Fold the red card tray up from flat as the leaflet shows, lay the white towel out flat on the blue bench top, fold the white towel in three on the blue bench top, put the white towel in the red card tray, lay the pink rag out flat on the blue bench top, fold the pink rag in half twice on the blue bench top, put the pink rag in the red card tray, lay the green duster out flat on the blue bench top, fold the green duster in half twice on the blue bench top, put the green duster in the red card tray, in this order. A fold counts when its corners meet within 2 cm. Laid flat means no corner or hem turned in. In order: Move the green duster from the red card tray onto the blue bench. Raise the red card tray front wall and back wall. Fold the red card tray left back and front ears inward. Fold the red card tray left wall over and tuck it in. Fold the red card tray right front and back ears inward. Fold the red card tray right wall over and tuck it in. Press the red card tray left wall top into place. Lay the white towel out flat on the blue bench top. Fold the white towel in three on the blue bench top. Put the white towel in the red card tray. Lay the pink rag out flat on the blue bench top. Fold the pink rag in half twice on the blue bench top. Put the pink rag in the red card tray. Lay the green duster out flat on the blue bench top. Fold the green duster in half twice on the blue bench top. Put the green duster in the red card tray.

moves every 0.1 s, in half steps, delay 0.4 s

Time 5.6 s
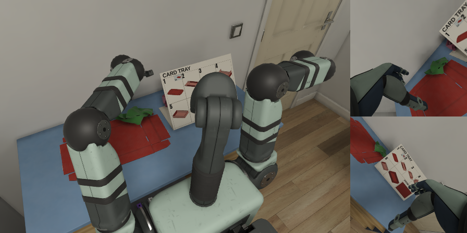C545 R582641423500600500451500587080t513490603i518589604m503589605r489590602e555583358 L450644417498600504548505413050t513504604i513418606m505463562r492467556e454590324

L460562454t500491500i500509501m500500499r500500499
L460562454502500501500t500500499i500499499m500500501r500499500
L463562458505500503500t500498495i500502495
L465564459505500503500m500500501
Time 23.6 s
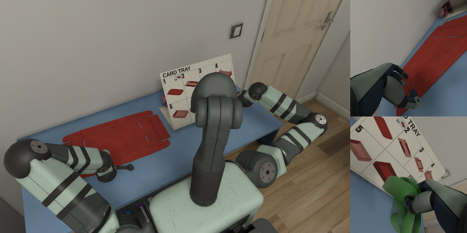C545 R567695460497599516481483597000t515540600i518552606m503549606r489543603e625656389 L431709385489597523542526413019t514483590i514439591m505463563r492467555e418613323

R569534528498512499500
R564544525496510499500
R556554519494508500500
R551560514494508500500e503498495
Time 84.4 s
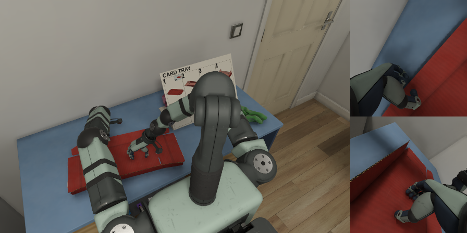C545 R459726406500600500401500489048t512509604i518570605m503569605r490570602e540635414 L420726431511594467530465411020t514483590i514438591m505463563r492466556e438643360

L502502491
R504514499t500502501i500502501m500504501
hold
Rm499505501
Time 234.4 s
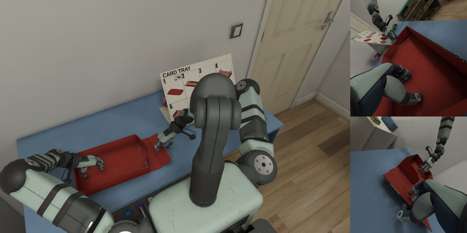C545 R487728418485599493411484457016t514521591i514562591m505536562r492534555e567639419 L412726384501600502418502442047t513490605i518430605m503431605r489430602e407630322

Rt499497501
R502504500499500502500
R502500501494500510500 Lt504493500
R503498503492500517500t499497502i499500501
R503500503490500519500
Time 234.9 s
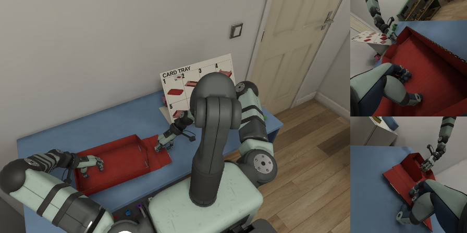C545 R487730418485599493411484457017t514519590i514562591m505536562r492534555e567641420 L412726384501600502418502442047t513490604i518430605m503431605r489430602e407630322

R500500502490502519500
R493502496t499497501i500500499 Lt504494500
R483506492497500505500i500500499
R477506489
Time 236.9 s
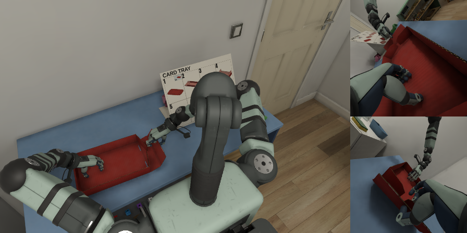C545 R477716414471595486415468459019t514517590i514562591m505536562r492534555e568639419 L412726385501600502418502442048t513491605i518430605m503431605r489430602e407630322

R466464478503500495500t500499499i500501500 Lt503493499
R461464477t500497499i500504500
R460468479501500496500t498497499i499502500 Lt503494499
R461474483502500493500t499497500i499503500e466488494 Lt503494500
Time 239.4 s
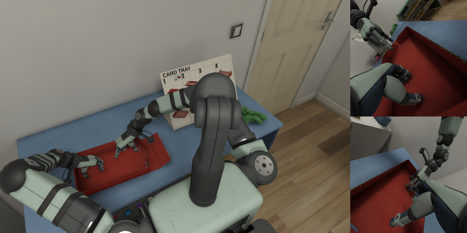C545 R447710399496600499410496456053t513495605i513585605m505536562r492534555e533629409 L412726384501600502418502442048t513491605i518430605m503431605r489430602e407630322

R565484529493500512500
R567486529493500514500t500506493i500498496
R568502532493500514500i500496492 Lt502497500
R574516539491500515500t500506492i500495492e584534524
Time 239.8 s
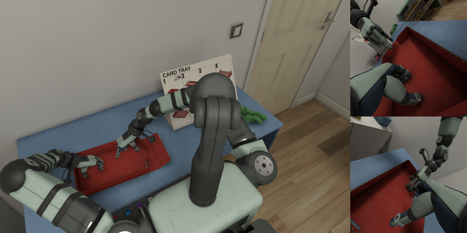C545 R451709400494600498410493457050t513496604i513582606m505536562r492534555e540628411 L412726384501600502418502442047t513490605i518430605m503431605r489430602e407630322

R583524541491500515500t500507492i500493490
R584526539491500515500t500506494i500492493
R567530529493500514500t500505496i500490495
R547536523496500509500t500504499i500496498 Lt503496500
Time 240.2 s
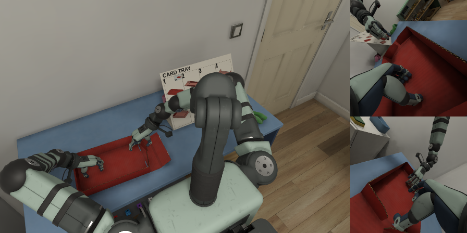C545 R466708407483598493412482457040t513503598i513576601m505536562r492534555e558631416 L412726384501600502418502442048t513491605i518430605m503431605r489430602e407630322

R536536520498500507500t500503499i500497499
R533534516496500507500t501505500i501496500
R523534511
R512534505
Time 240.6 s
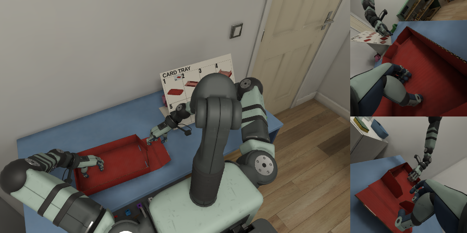C545 R481714415472595487414469459028t513511591i513566592m505536562r492534555e573638418 L412726385501600502418502442049t512492604i518430605m503431605r489430602e407631322

R504532501t500500499i500498499
R500530498t500507498i501492497m500500498r500500498
R486520493t499500500i499500500m501500500r501500500 Lt503495500
R472510486t500499500i500499500r500500501 Lt503495501
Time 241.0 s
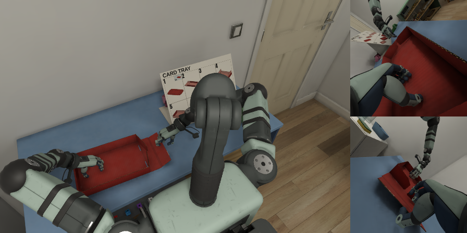C545 R487722418469594485415465459021t514515591i514562592m505536562r492534555e575644419 L412726385501600502418502442049t512492604i518430605m503431605r489430602e407631322

R472500486t500498501i499504502m500500501r500500501
R479494489
R488494495
Ri500501500 Lt503495500
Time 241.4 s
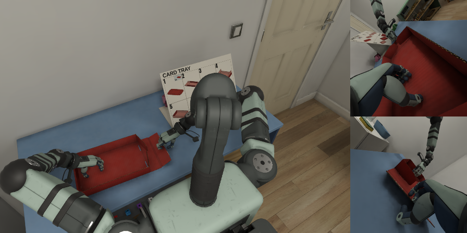C545 R485727417469594485415465459016t513518590i514558590m505536562r492534555e572647420 L412726385501600502418502442049t513492604i518430605m503431605r489430602e407631322

hold
hold
R497486497
R492472494e506490499
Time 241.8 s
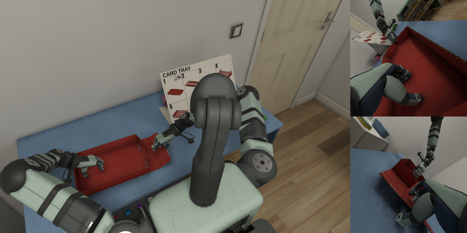C545 R481727416469594485415466459019t513517591i514561592m505536562r492534556e570647420 L412726385501600502418502442048t513491605i518430605m503431605r489430602e407630322

R487462489
R481458488
R474456488
R469456485
R465462484
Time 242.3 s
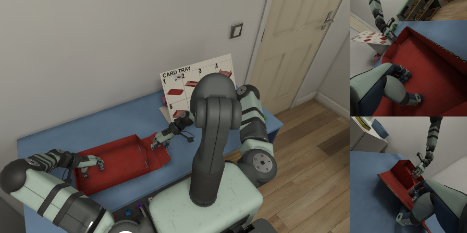C545 R480723415469594485415466460019t513517591i514561592m505536562r492534556e571644420 L412726385501600502418502442048t513491605i518430605m503431605r489430602e407630322

R463468483501500498500
R460472481503500495500
R462478481503500495500t501501499
R476488487
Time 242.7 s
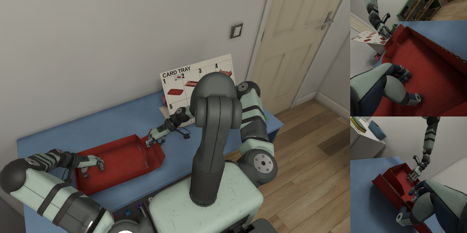C545 R475714412469594485415466459020t513517591i514561592m505536562r492534556e568639419 L412726385501600502418502442048t513491605i518430605m503431605r489430602e407630322

Rt500501500
hold
hold
hold
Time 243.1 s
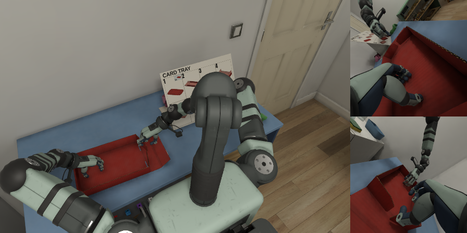C545 R467709409472595487414469459019t514517590i514561592m505536562r492534556e561635418 L412726384501600502418502442048t513491605i518430605m503431605r489430602e407630322

R535504493499500502500 L505498495
R569506487t500499500 L505484495
R582506483499500504500 L508470498t502497500
R580508482499500504500 L515462500501500498500t499503500m500499500
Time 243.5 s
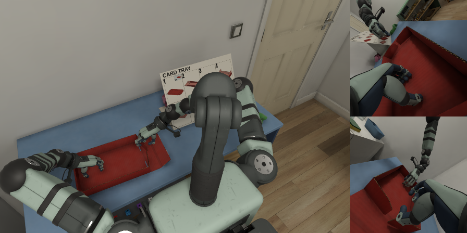C545 R466708409472595487414469459018t514518591i514561592m505536562r492534556e561636418 L412726385501600502418502442048t513491605i518430605m503431605r489430602e407630322

R566518485e556518494 L542468512504506493500t498508500i500496501m500496501r500496500
R555530490 L572476525507512488500t498504500i500500501m500500501r500501500
R552538493 L585478534509514487500t498505500i500497500m500497500r500497500
R550538494 L585476534509516487500
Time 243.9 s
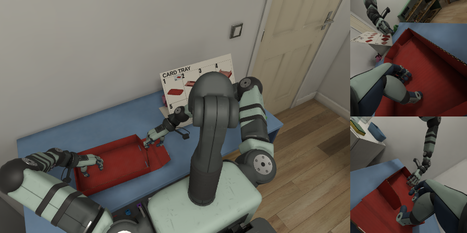C545 R480710406469594486415466459019t514517591i514561592m505536562r492534556e576635417 L413722384502600502418503442044t515487605i518430605m503431605r489430602e408627320

R534536496 L584474532509516485500t499506500i500495500m500494500r500494500
R514534497 L584476530507514486500t500502500i500498500m500498500r500498500
R504534499 L582488533504508491500t500504500i500496500m500496500r500496500
R500532500 L582500537
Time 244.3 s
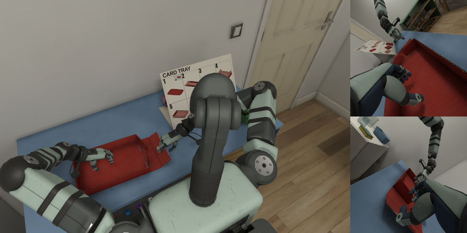C545 R492717404469594486415466460019t514517591i514561592m505536562r492534556e586640416 L428716390511599507414513450052t513493605i518428606m503428605r489428602e409627324

R500520498 L582502533501500498500t500506500i500494500m500494500r500494500
R501506498 L579502528t500503500i500498500m500498500r500498500e519508536
L566512525500500502500t500505500i500496500m500495500r500496500
L549524523499500504500t500506500i500494500m500494500r500494500
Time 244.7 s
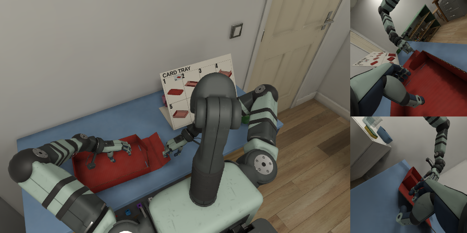C545 R495724404469594486415466459019t514517591i514561592m505536562r492534556e584644417 L447713398519598509412521458060t513497605i518424606m503424605r489423602e413628331

L524530513t500508499i500491499m500491500r500493500
L505530505500500502500r500493500
L498528499
L499528494
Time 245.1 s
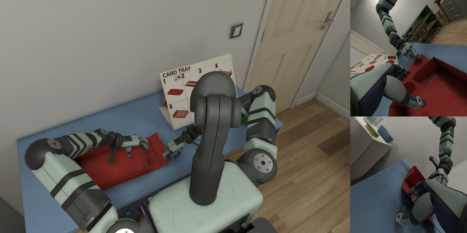C545 R495726404469594486415466459019t514517591i514561592m505536562r492534556e584644417 L463715405519598509412521458071t513502605i518419606m503419605r489419602e418629340

L499522494500500502500t500501500
L499514496
L498506499
hold
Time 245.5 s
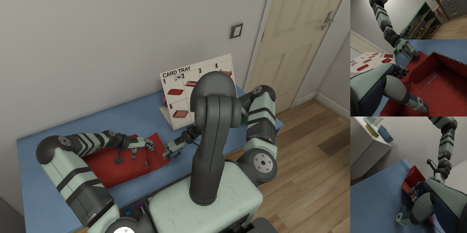C545 R495726404469594486415466459019t514517591i514561592m505536562r492534556e584644417 L464722406518598508411520458080t512509604i518412604m503411605r489411602e419633343

L499500496
hold
hold
hold
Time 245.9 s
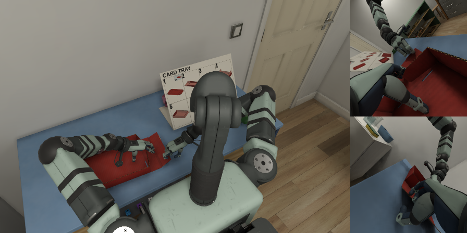C545 R495726404469594486415466459019t514517591i514561592m505536562r492534556e584644417 L464724406517598508411519458080t513509604i518411604m503411605r489411602e419634344

hold
R499498496 Lt500501500
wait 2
Lt501501500
hold
L497502497t500497501i499503501m501503500r500503500
L495502495501500498500t500489503i499505502m501502501r500504500
L492504494501500496500t500477504i499510503m500505501r500505500
L492504494501500496500t501463502i500517503m500509501
L493506496501500496500t501464500i500516502m500509500r500503500
L495510495503500495500t502460494i500518501m500510500
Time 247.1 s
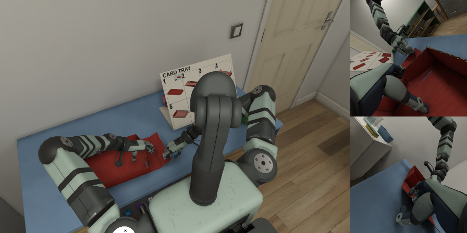C545 R495726404469594486415466459019t514517591i514561592m505536562r492534556e584644417 L464724406517598508411519458080t513509604i518413605m503413605r489412602e419634343

R500500500 L497510495502500493500t502472491i500513500m500508499r500503500
L497504495t501487492i500514495m500514498r500506500
L495498495503500495500t500500497i500508496m500510498
L492498494t499515503i500497497m500504499r500506500
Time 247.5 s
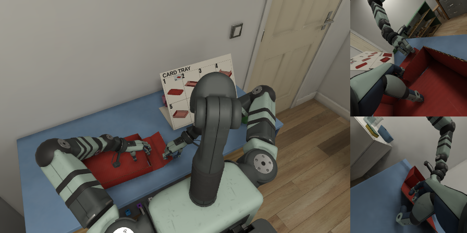C545 R495726404469594486415466459019t514517591i514561592m505536562r492534556e584644417 L462724405518598509412520458040t513478607i517430608m503422606r489417602e418635342

L492500494503500497500t498519505i500495500m500505500r500514500
L493500496t498522505i500492501m500501501
L495500495501500498500t499519503i500492501m500498501r500506500
Lt499519502i500492501m500495501r500499500
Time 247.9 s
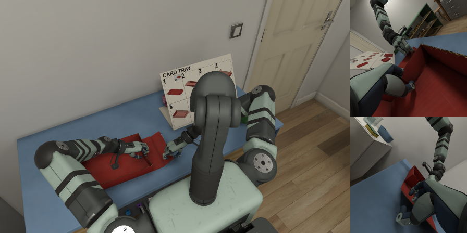C545 R495726404469594486415466459019t514517591i514561592m505536562r492534556e584644417 L461726405522597510413524458008t515461599i517445604m503435604r489422602e416637341

Lt500518501m500496500
Lt500519500
Lt500518500
Lt500517500
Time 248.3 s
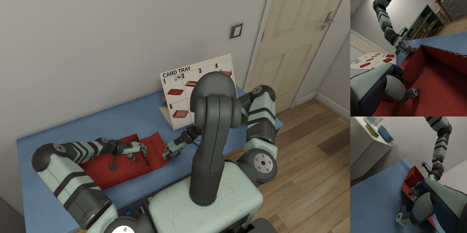C545 R495726404469594486415466459019t514517591i514561592m505536562r492534556e584644417 L459725404523596512413526458031t513478604i517435605m503435605r489434602e415638340

Lt500516500
hold
Lt499514499
hold
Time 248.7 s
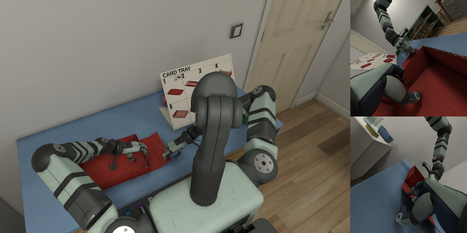C545 R495726404469594486415466459019t514517591i514561592m505536562r492534556e584644417 L460724405523596512413526459043t513487604i517432606m503432605r489431602e415637340

R493500496 Lt499504500i500501499m500501500
R481502488 Lt500492500i500506499m500503500
R473504482 Lt501481498i500511498m500506499
R471500483 L499512496500500498500t502475495i500513498m500507498
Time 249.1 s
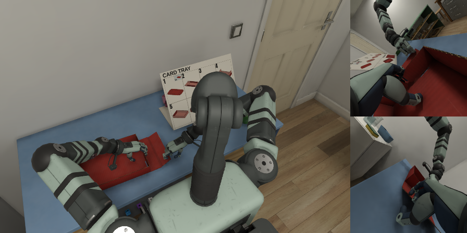C545 R495726404469594486415466459019t514517591i514561592m505536562r492534556e584644417 L460724405523597512413526459046t513490604i517432606m503432605r489431602e415637340

R476492485 Lt501485498i500505499m500503499
R483478492 Lt500500501i500498501m500499501
R488466493 Lt498517504i500492502r500504500
R487460489 Lt498522503i500489501m500494501r500501500
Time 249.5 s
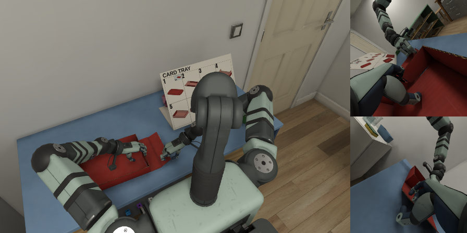C545 R491727401469594486415466459019t514517591i514561592m505536562r492534556e579645419 L459725404523597512413526458030t513480603i517440604m503436605r489431602e415638340

R483458488 Lt499524502r500499500
R478460487t500501500 Lt499523501
R479470489e491492498 Lt499522500
R488484493 L495508495t499521500
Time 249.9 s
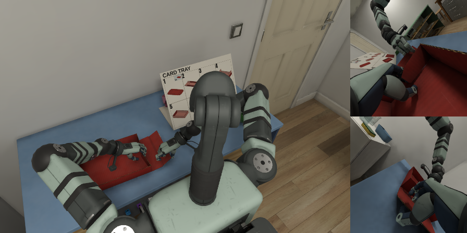C545 R487722400469594486415466460020t514517591i514561592m505536562r492534556e578641418 L460725404524596512413527459024t513474603i517438605m503436605r489433602e415638340

R495494497 Lt499519499
Lt499518499
hold
hold
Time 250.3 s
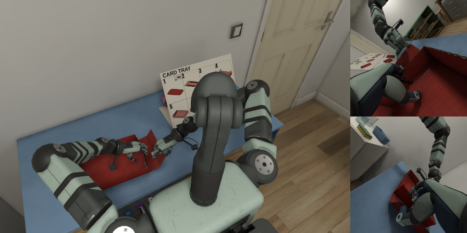C545 R483714397469594486415466459020t514517591i514561592m505536562r492534556e576638418 L460724405524596512413527459042t513486604i517432605m503432605r489431602e415638340

Lt499511499
R498500499 Lt499510500
Lt499508500
R498500499 Lt499506500
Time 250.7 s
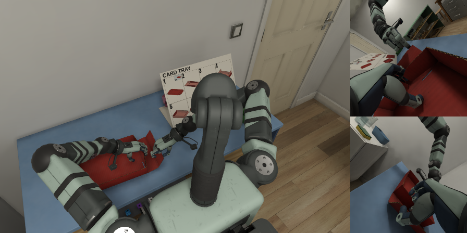C545 R483714397469594486415466459019t514517591i514561592m505536562r492534556e576638418 L460724405523596512413526459049t513494604i517432605m503432605r489431602e415637340

Lt499505499
Lt499505499
Lt499504499
Lt499503500
Ri500501501 Lt499502500
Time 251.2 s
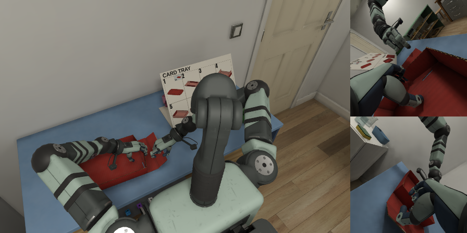C545 R483714397469594486415466459019t514517591i514561592m505536562r492534556e576638418 L460724404523597512413526458048t513493604i517432605m503432605r489431602e415637340

Rt500497505i500505507m500500507r500499502 L499512496t499501500
Rt500488512i501515513m499508525r500498516 Lt499500500
Rt502478513i502523511m498531539r498516539 Lt499500501
Rt501475508i503519506m498551535r497544544 Lt500499501
Rt499484502i503510501m499540520r497556530 Lt499499501
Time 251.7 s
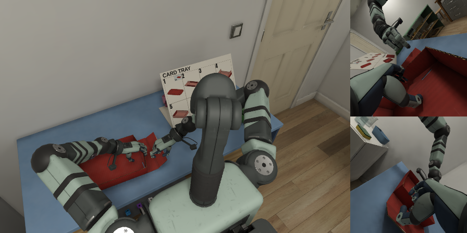C545 R483714397469594486415466459020t514517592i514563594m505536564r492534556e576638418 L459724404523597512413526458047t513492603i517432605m503432605r489431602e415637340

Ri502505499m500525503r500543509 Lt499498501
Rt498497499m500511499r501518499
Rr501508499
R505496503497500505500t499501500i501499500m500501500r500501500 L501512498t499498501
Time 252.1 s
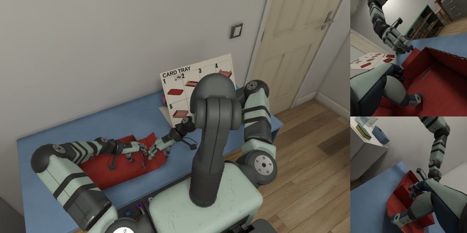C545 R483714397469594486415466459078t515492604i516587605m503579606r489568603e576638418 L459724404523597512413526458046t513490603i517432605m503432605r489431602e415637340

R513488511492500517500t500508502i500496501m500496500 L500512498501502496500
R520482516488502526500t500502501i500498501m500498500r500498500 L497514497r500503500
R523480517487502530500t500503501i500499500m500496500r500496500 L495514497501502496500t500492500i500505500m500502500
R522486515486502528500t500508502m500498501 L495516497502502493500t500482497i500511499m500506499r500503500
